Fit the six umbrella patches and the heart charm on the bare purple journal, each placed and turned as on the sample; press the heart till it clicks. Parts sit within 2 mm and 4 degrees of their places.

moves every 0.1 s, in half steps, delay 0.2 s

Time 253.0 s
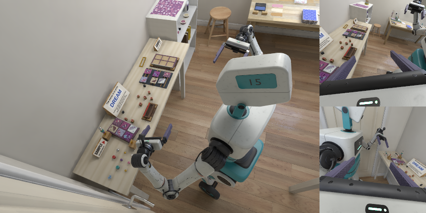C558 R573703442443525422419500559128e648746467 L474729362528547584594469486128e484763283

hold
B500500497
B500500488
B500500477
R502500501 B500500465
L501500503 B500500455
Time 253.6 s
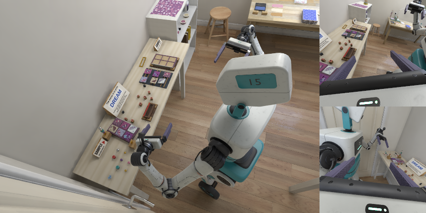C558 R576703442440525424421501562128e653746465 L475729366531547583593469483128e482763287

B500500446
B500500438
B500500431
R503500499 B500500426
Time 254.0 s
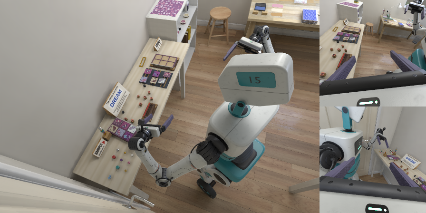C558 R589703443431525433430500572128e665746457 L478729381542547578590468471128e476763299

B500500424
B500500423
L500500500 B500500423
B500500425
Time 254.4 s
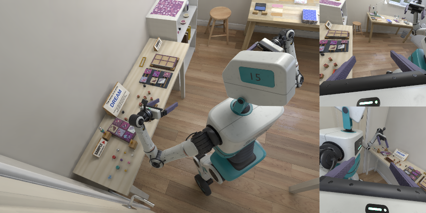C558 R613703439416525452451500587128e691747431 L489729407560547565580468449128e466763332

B500500429
B500500435
B500500443
B500500452
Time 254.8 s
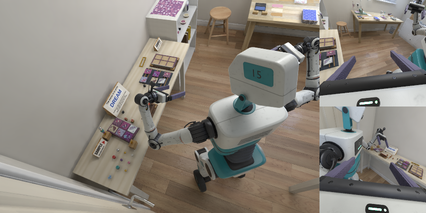C558 R632703431407525472471500596128e706747406 L504729427573547550567468433128e465763358

R497500501 B500500461
B500500472
L498500499 B500500484
L497500498
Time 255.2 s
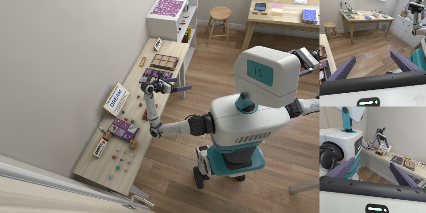C558 R640703426405525483482500598128e712747393 L514729436578547541559469425128e466763371

B503500506
R499500502 B508500516
B513500525
B517501533
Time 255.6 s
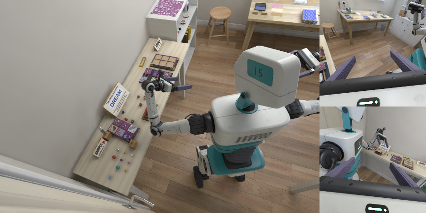C558 R640703427405525482482500598128e712746394 L513729437578547542559469426128e466763373

B521501542
R497500501 L498500499 B526501550
B530501557
B532502564
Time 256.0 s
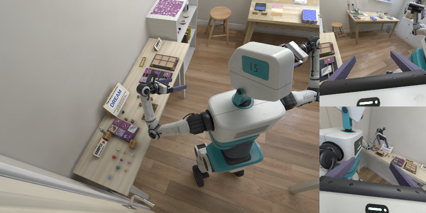C558 R628703442408525471470500595128e704746418 L501729436572547551568469434128e463763367

B534502570
B537503574
B539503577
B540503579
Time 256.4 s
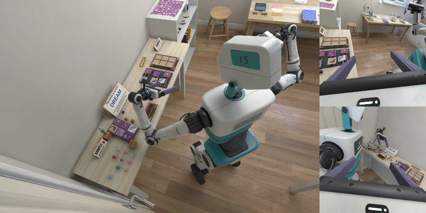C558 R608703461415525454453501588128e690746446 L484729432562547563579469447128e459763358

R498500499 L499500497 B541503580
L499500497 B541503581
R498500499500500500500 B540503580
B539503577
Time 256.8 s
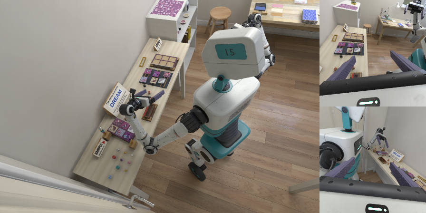C558 R576704480428525435433501574128e660746485 L463729422544547576589469467128e457763345

B537503574
B535502570
B532502564
L502500501 B529501558
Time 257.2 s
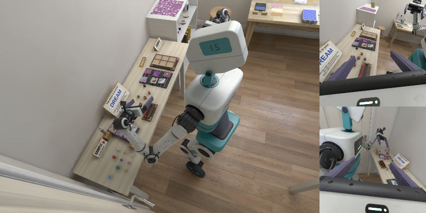C558 R542704490446525420417501556128e622746515 L445729407526547584594469489128e457763331

B525501551
B522501543
R502500501 B518501534
R502500501 B513500525
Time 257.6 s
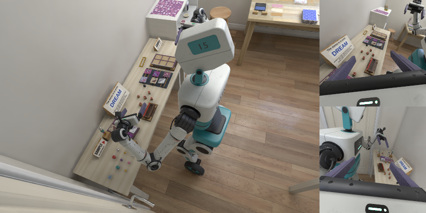C558 R516704493460525412409501542128e589746531 L435729395511547588595469505128e460763321

L501500503 B508500516
R504498500 B503500507
hold
hold
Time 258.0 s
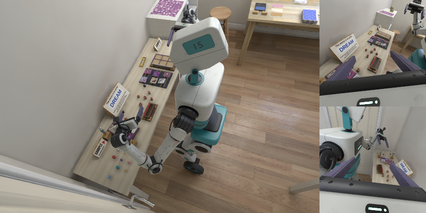C558 R506704493466525410407501535128e573746537 L431729390505547588594468511128e462763317

hold
hold
R488508505
R473518510503500499460
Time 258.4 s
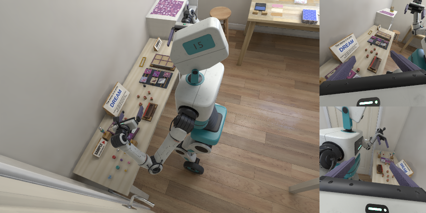C558 R506703493466525410407501536128e573746537 L432729390505547588594469511128e462763316

R453538517509500496460
R436556523515500495460
R423570525523500492500
R420578528529502489460
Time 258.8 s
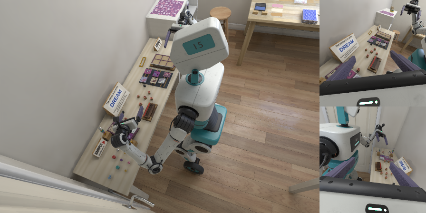C558 R499709495467530411406501535128e572744538 L432729390505547588594469511128e462763316

R420584528535502488478e444474517
R420588528537502487500
R422592527539502488500
R430594527540502486500e431498500
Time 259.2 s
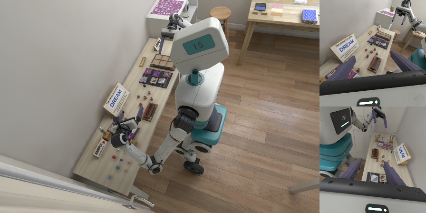C558 R480729502472555421406501534080e559737542 L432729390505547588594469511128e462763316

R435598525538502485500e441492499
R439600523537502487500e446498494
R445602519536500489500
R453602517533500491500
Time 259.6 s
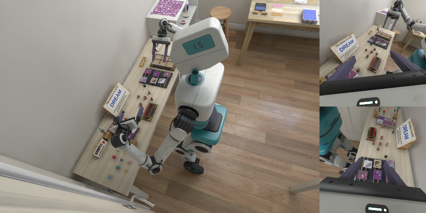C558 R467748506478575437406502535080e548736542 L432729390505547588594469511128e462763316

R468590512524502495500
R480570507514502496500
R489546503508500498500
R495528501
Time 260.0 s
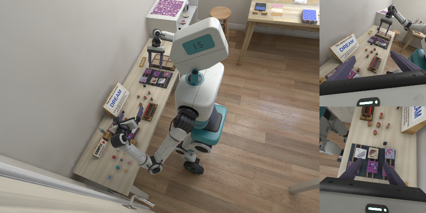C558 R458768509484587453406501535080e539739540 L432729390505547588594469511128e462763316

R497514501
hold
R499500502
hold
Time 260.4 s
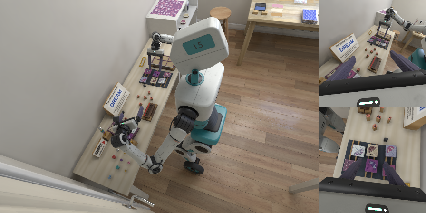C558 R457774510484588455406501535080e539741539 L432729390505547588594469511128e462763316

R500500500
hold
R500502500500502500493
R500514500
R502528501
R502540501500502500504
R502546501500502500504
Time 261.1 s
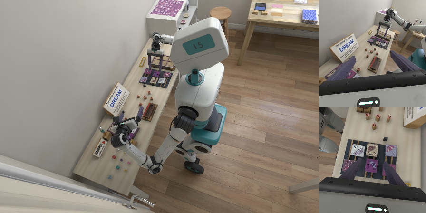C558 R457777510484588455407501535079e540742539 L432729390505547588594469511128e462763316

R500538500500502500504
R500522500
R500510500
R500506500500500500494
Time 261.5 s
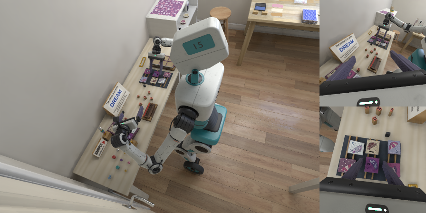C558 R457785510483588456407501537067e542745538 L432729390505547588594469511128e462763316

hold
hold
R500500500500500500493
hold
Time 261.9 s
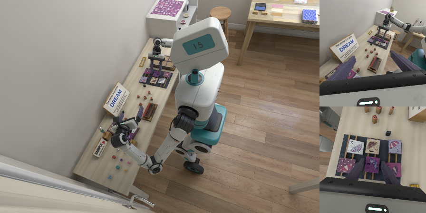C558 R457785510483588456407501537061e542745538 L432729390505547588594469511128e462763316

R500500500500500500493
hold
R500500500500500500493
hold
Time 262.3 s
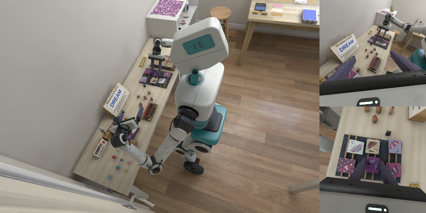C558 R457785510483588456407501537051e542745538 L432729390505547588594469511128e462763316

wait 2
R501484503500502500500
R501470510500508500500
R501462531501526498500
R504460553501546498500
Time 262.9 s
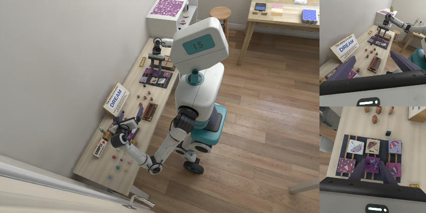C558 R457783510483588456408501538051e542744539 L432729390505547588594469511128e462763316

R507466573501564498500
R509474586499574497500
R508482592499578497500
R508488592500580496500
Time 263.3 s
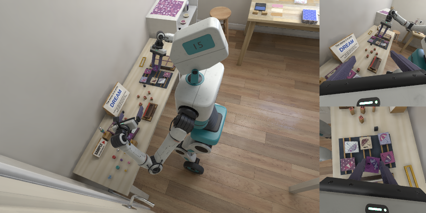C558 R459776523469589466429502570051e553738542 L432729390505547588594469511128e462763316

R506494591500580496500
R504500590498580496500
R504506585497578498500
R506510579499572497500
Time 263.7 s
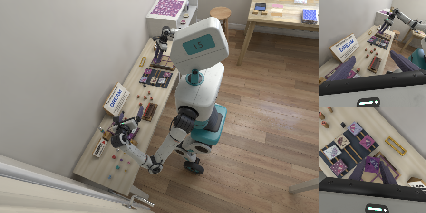C558 R460773544457590488481504598051e561733543 L432729390505547588594469511128e462763316

R506516563499558497500
R505520544498540499500
R503520523500522500500
R501516510
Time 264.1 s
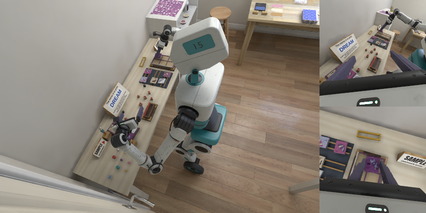C558 R462775558458590506526506596051e562733543 L432729390505547588594469511128e462763316

R502508501500502500500
R500504500
hold
hold
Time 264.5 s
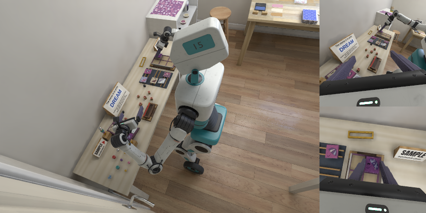C558 R462779562458590510536506593051e563734543 L432729390505547588594469511128e462763316

R500506496500502500500
R502514492
R501514494
R501510498
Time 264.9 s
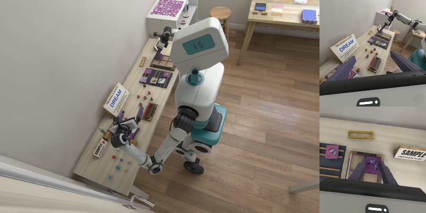C558 R462780561458590510537507593051e563734543 L432729390505547588594469511128e462763316

R498506503
R498502508
R498504508503500502500
R498502503507500504500
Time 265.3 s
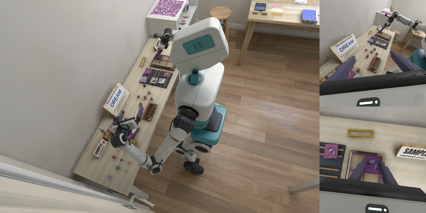C558 R462782561458590510537507593051e563734542 L432729389505547588594469511128e462763316

R500504500510500503500
R501504498510500503514
R501504498505500503508
hold
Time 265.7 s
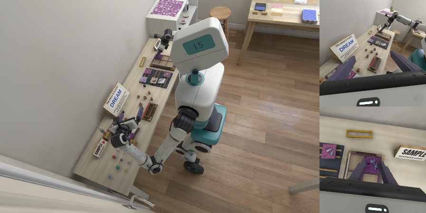C558 R462782562457589515537503593051e564734542 L432729389505547588594469511128e462763316

hold
hold
hold
hold
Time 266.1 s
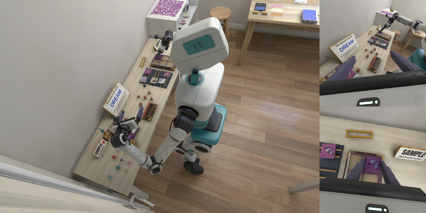C558 R462782561455588517537501593058e566733542 L432729389505547588594469511128e462763316

hold
R500488500
R499474493498500499508
R493462459
R486462423
R484472399499500497500
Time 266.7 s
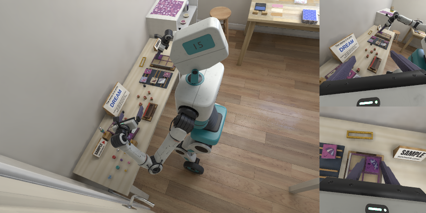C558 R462779561456588516537501593059e565733543 L432729390505547588594469511128e462763317

R483484389
R482494386
R481500383
R481506381499500497500
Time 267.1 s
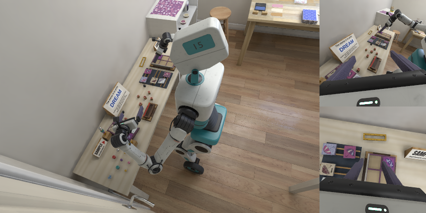C558 R458773538457589516537501593066e555737542 L432729390505547588594469511128e462763316

R480510382
R482516386
R486520395498498499500
R490520421e448514477
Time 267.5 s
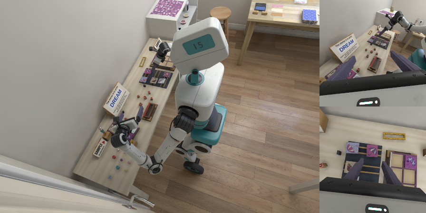C558 R455774515458589516537501593066e543743539 L432729390505547588594469511128e462763316

R492518449e467500488
R496516475498500499500e485500494
R499514490e498500499
hold
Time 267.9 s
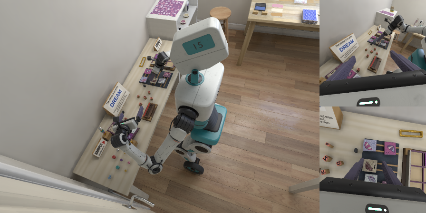C558 R452779497458589516537501593066e530747533 L432729390505547588594469511128e462763316

R500502500
hold
hold
R503512499
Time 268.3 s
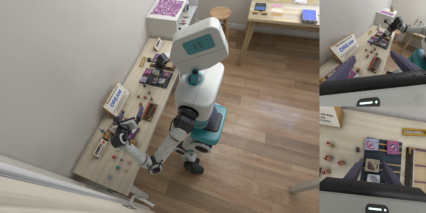C558 R452780496458590515537501593066e530747534 L432729390505547588594469511128e462763316

R504524500501498498500
R502524501
R499518502
R500512500
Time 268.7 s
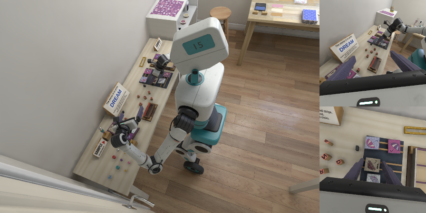C558 R452784496459590515536500593066e532749533 L432729390505547588594469511128e462763316

R501506503
hold
hold
R500500500499500502493
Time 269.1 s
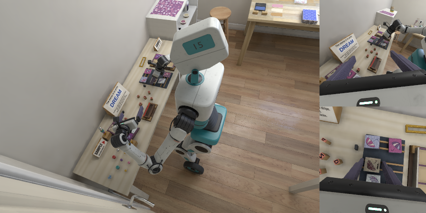C558 R452785497459590515536500593066e532749533 L432729390505547588594469511128e462763316

hold
R500500500500500500500
R499500497500500500504
R499500497500500500504
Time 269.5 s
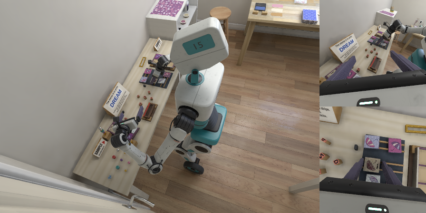C558 R452785497458590515536501593066e533749534 L432729390505547588594469511128e462763316

R500500500500500500504
R500500500500500500504
hold
R500500500500500500504
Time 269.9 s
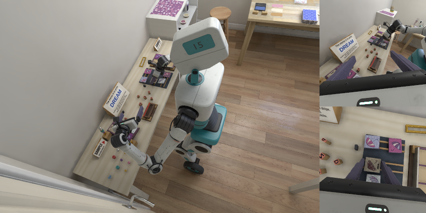C558 R452785496458590515536501593058e533749534 L432729390505547588594469511128e462763316

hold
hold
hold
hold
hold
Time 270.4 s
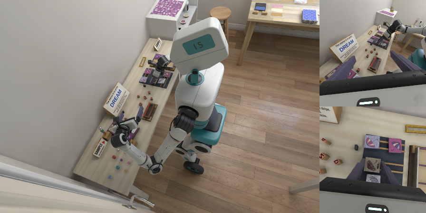C558 R452785496458590515536501593057e533749534 L432729390505547588594469511128e462763316

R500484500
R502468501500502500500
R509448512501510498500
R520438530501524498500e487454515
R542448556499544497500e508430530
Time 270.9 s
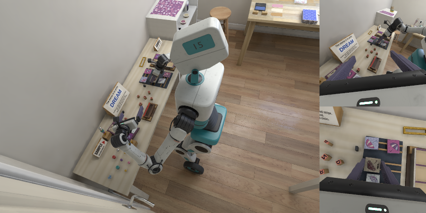C558 R453781497459590516537501593057e532748534 L432729390505547588594469511128e462763316

R561468579500564496500e527428534
R572484587500574496500e538430531
R574494588500576496500e544428527
R573500590500576496500e547432522
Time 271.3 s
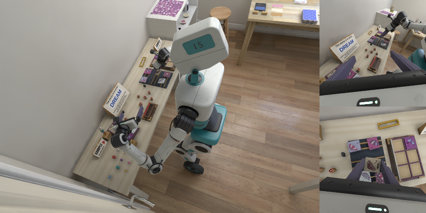C558 R465771513471590532574500567057e536732541 L432729390505547588594469511128e462763317

R570504591499576495500e550446517
R571508589498578496500e547468511
R571512589498576496500
R566514582499568497500
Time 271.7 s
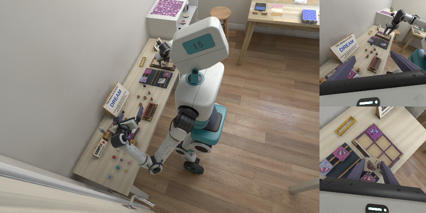C558 R482772532496591541599498515057e547720545 L432729390505547588594469511128e462763317

R556516571499560497500
R543520554499546497500
R529522537500530500500
R516518521500514500500
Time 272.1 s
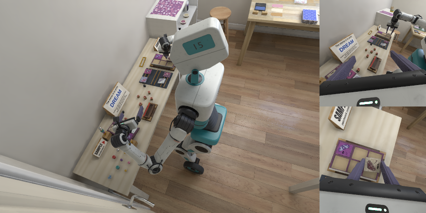C558 R494775546514592537596496474057e553720545 L432729390505547588594469511128e462763316

R507514508500504500500
hold
hold
hold
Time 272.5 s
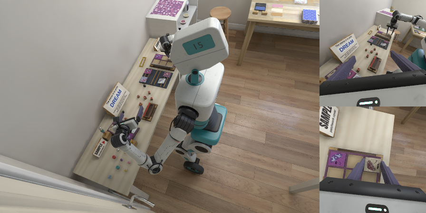C558 R497778550518592535593495464057e557721545 L432729390505547588594469511128e462763316

R498510499
R498518496
R499516497
R500510500
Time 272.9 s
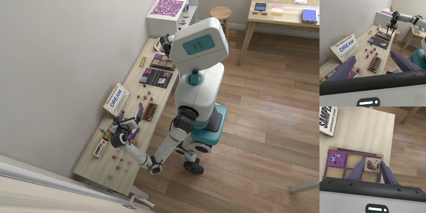C558 R497780550518592535593495464057e556721545 L432729390505547588594469511128e462763316

R497506505
R495504509
R496504507503500502500
R498504503508500502500
